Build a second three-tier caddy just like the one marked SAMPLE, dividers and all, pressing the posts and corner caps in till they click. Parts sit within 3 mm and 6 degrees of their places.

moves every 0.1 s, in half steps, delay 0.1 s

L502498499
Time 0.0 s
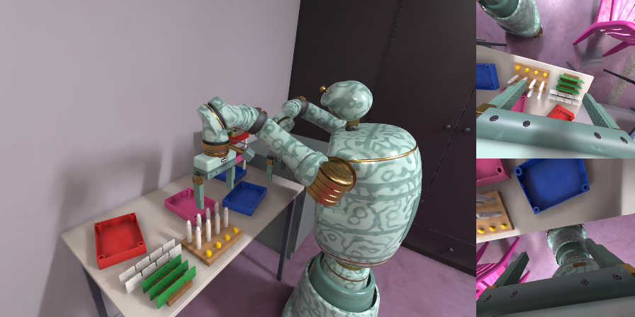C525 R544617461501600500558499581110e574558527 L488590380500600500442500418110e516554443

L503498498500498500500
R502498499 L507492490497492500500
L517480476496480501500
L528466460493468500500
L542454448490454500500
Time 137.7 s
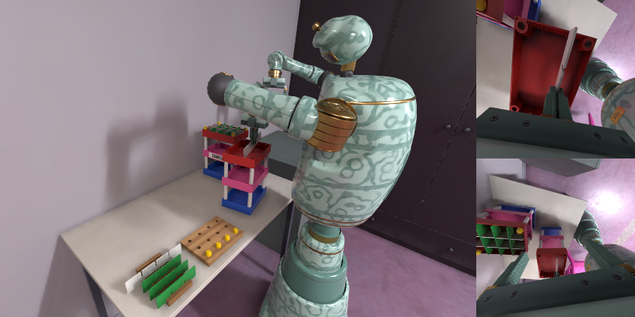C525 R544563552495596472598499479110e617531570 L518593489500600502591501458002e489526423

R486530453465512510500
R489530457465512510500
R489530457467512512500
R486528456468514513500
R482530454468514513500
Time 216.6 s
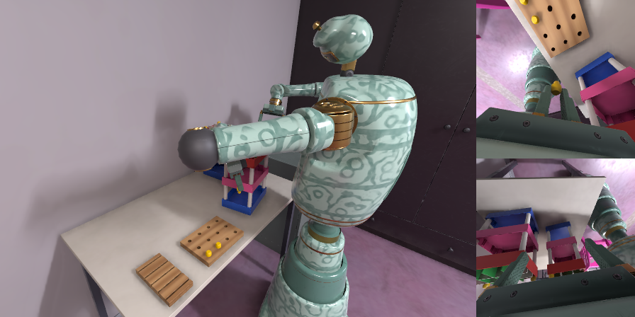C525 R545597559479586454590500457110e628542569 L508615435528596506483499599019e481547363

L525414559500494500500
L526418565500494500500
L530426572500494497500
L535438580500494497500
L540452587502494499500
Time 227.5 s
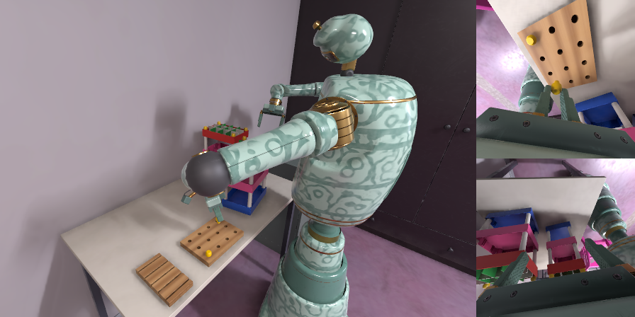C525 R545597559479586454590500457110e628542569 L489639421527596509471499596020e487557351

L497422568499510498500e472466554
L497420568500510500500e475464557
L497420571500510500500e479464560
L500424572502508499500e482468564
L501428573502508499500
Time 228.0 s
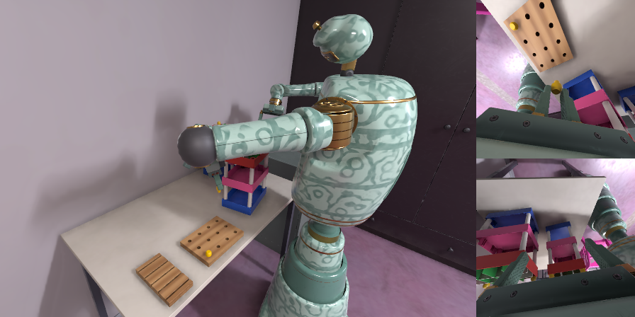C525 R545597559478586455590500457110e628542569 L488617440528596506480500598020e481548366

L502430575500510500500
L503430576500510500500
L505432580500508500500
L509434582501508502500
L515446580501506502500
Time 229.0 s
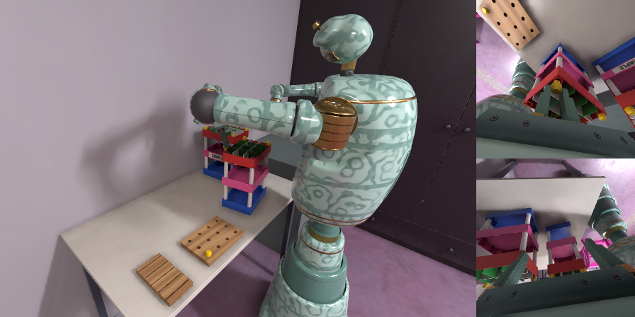C525 R545597559479586454590500457110e628542569 L492592477529596503492500600020e480535404

hold
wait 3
L503500500
L504504502
L504508502498500501500
L502510499
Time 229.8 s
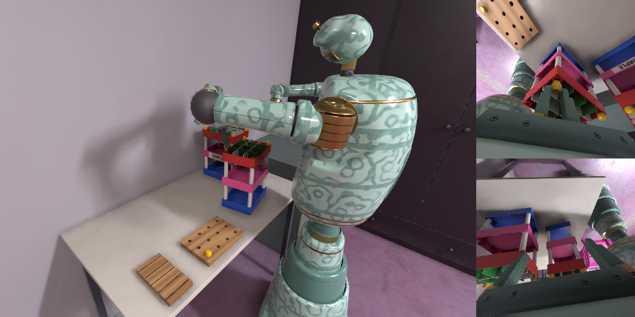C525 R545597559478586454590500457110e628542569 L493593477529596503491499600020e481535404

L500512500
L500512500
L502510499
L500510497
L499510498
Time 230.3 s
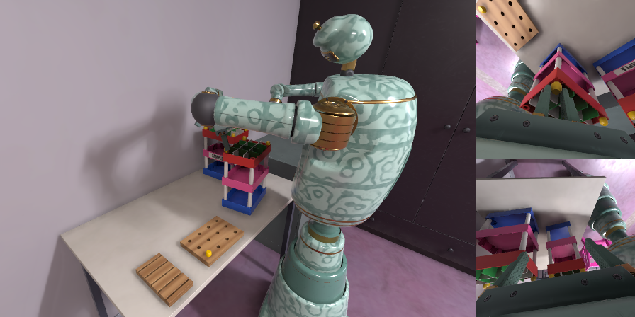C525 R545597559478586454590500457110e628542569 L493596477529596502491500600020e481537405

L500512500
L500512500
L500514497
hold
L500500500500500500500
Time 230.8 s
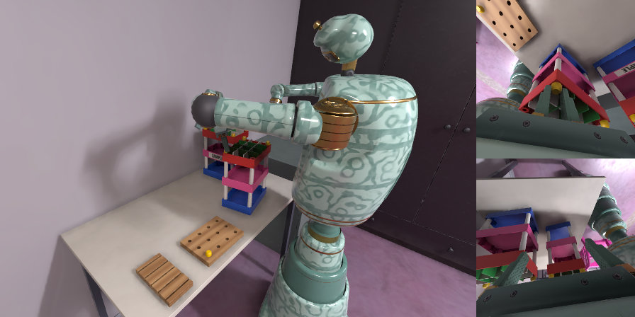C525 R545597559478586455590500457110e628542569 L493598477529596503491500600020e481538405

hold
hold
hold
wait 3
L499500498
L499498498500500500516
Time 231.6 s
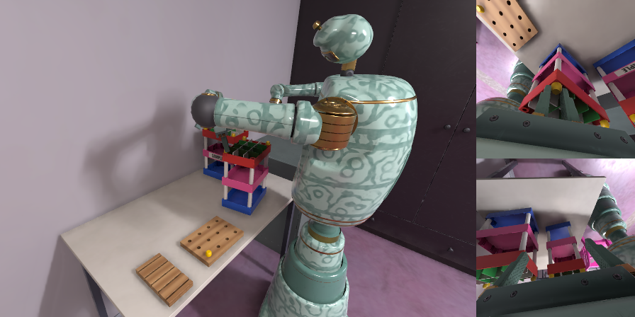C525 R545597559478586454590500457110e628542569 L493598477529596503491500600020e481538405

hold
hold
hold
L502496499
L502484499
L499470496
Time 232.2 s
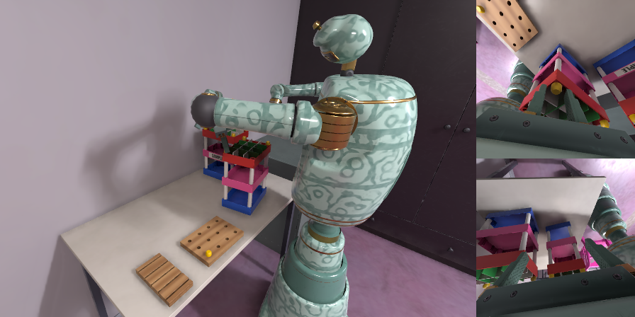C525 R545597559478586454590500457110e628542569 L492597477529596503491500600036e481538405

L494466482
L490474465
L489494439
L487512420
L487530409
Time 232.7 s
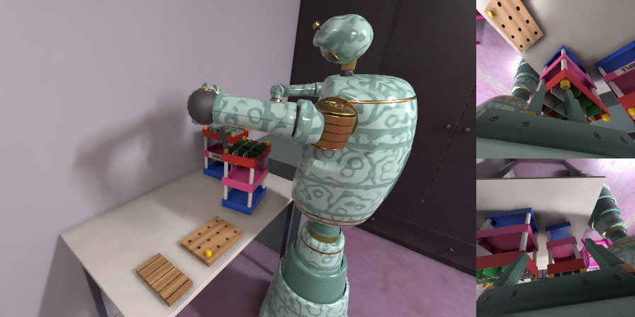C525 R545597559478586454590500457110e628542569 L491591470529596503491500600036e479534397

L485542407
L488552408
L492558413
L495560417
L496562422
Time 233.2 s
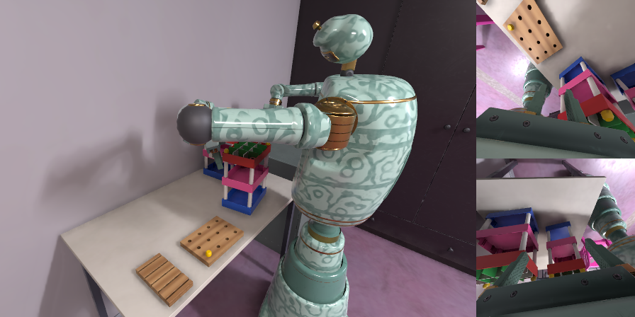C525 R545597559478586454590500457110e628542568 L487603446529596503491499600036e479540374

L494566423
L493570424
L492574427
L492576430
L490574431
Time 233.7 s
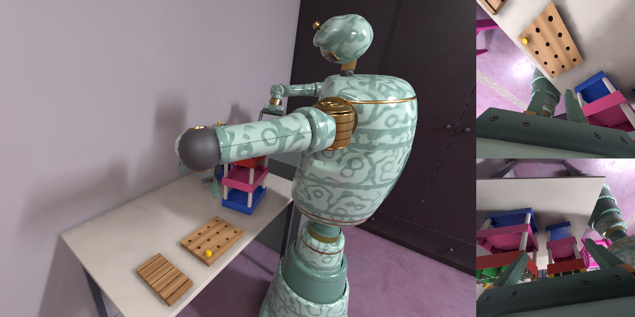C525 R545597559478586454590500457110e628542568 L486622425529596503491500600036e483548357

L489576429
L489578429
L488578432500500500500
L490570441
L491562450
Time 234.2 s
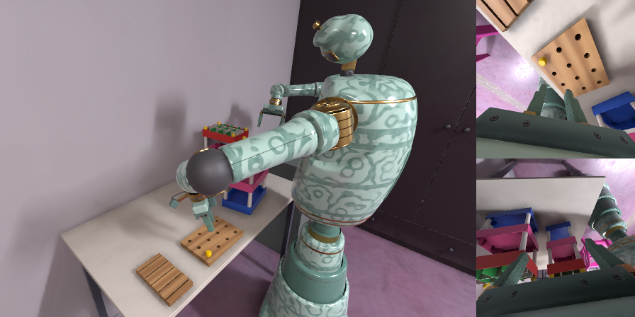C525 R545597559478586454590500457110e628542568 L483643406530595503492500600036e489555347

L495548462
L497534472
L500516486
L501504494
hold
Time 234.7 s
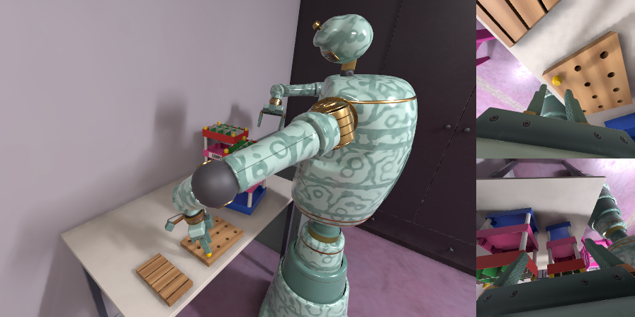C525 R545597559478586454590500457110e628542568 L481655397530595503491500600036e491559345

hold
L501516502
L502532503
L504534502
L501528502498500501500
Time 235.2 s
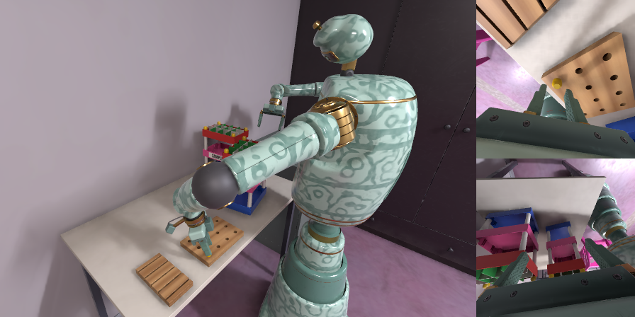C525 R545597559478586454590500457110e628542569 L482659397529596503492500600036e491561346

L501516502
hold
hold
L502498499500500500465
hold
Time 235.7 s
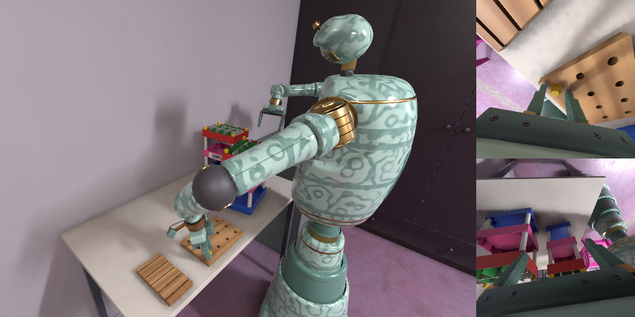C525 R545597559478586454590500457110e628542569 L482663397529596502492501600036e491563348

hold
L500500500
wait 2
L500482500e498484494
L501464502e497474490
L507454513
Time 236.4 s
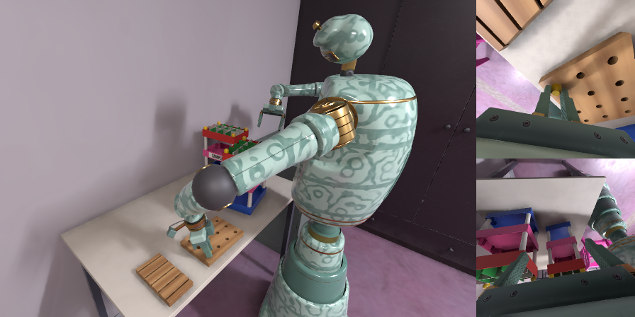C525 R545597559479586454590500457110e628542569 L482661397529596502492500600019e491562348

L517450527500502500500
L526440543500506500500
L532430556502508499500
L537424562500508497500
L539422565499508498500
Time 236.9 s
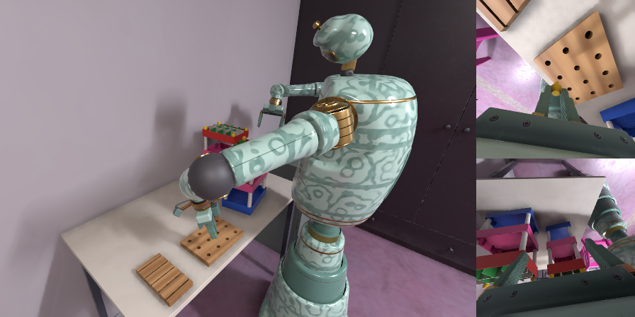C525 R545597559479586454590500457110e628542568 L487646406528596502495500600019e489556347

L540424567499508498500
L542424569502508499500
L542424569502508499500
L540424567499510498500
L540424567499510498500e476468563
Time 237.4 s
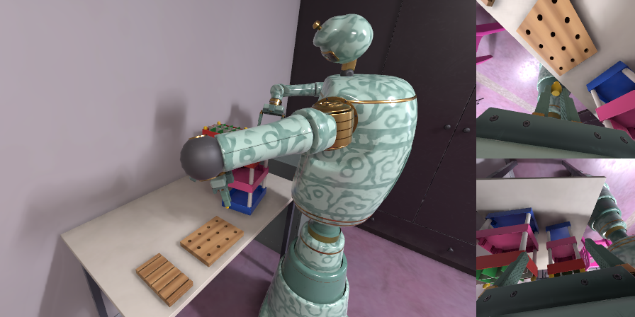C525 R545597559479586454590500457110e628542569 L497625424528596500502500600019e483550357

L540424567502508499500
L542426566502508499500
L543430567500508497500
L544434569500508497500
L544436572500508500500
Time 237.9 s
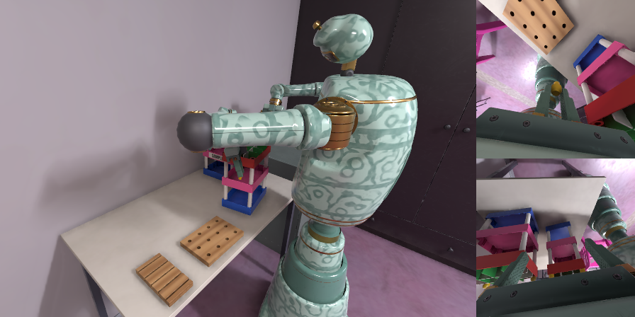C525 R545597559479586455590500457110e628542569 L508605443529596497511500599019e478542375

L544446572500508500500
L540458567502506499500
L530478552502504499500
L518496536
L511502519
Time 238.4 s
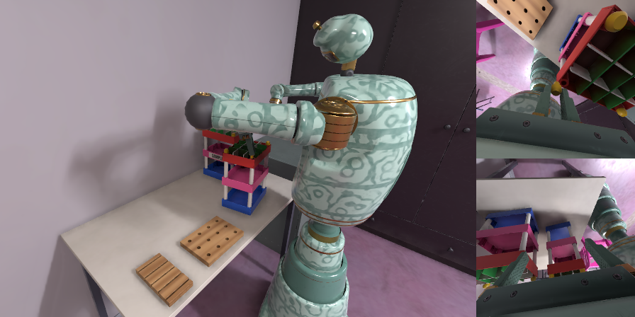C525 R545597559479586454590500457110e628542569 L519592461529596495517500599019e479536396

hold
hold
hold
hold
hold
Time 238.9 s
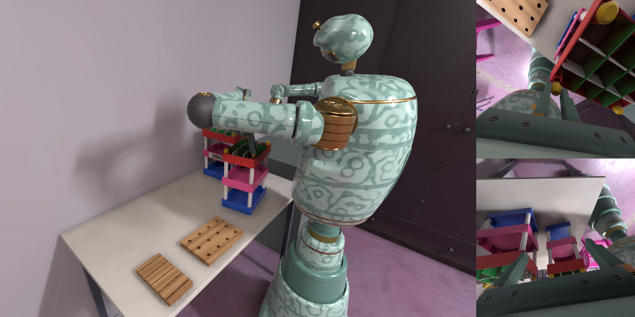C525 R545597559478586454590500457110e628542568 L520593463529596495517500598019e479537399

L499504498
L497508500
L497510500
L500510500498500501500
L502510499
L502510499
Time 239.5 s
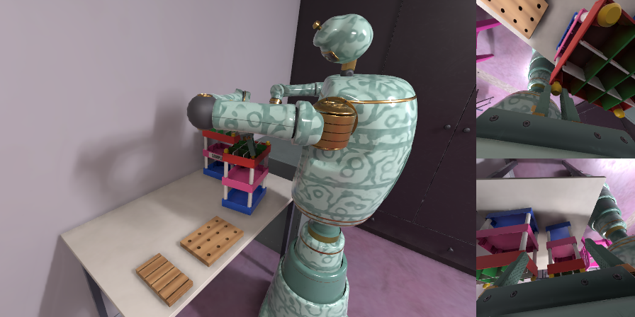C525 R545597559478586454590500457110e628542569 L520595463529596495517500598019e479538399

L500510500
L500510500
L502510499
L502510499
L502510499
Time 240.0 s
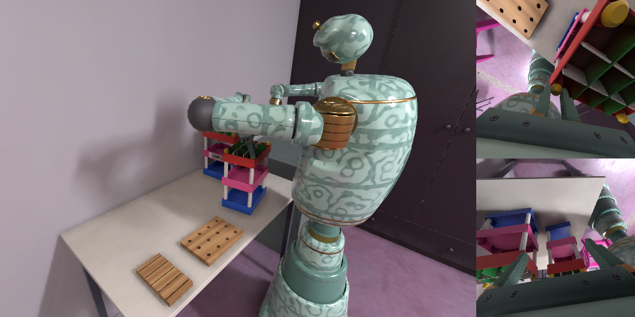C525 R545597559478586454590500457110e628542569 L520598463529596494517500598019e479539399

L502510499
hold
hold
L502506499
L502502499500500500517
hold
